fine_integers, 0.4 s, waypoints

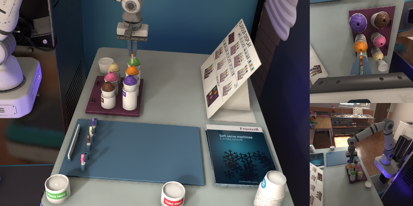R 568 -30 211, 2 18 -98, -99 14 0, 7. Camera 496 -1275 853, 11 81 -57, 99 -10 6
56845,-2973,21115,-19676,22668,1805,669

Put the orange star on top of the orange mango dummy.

56920,-3140,20454,-19675,22670,1802,0
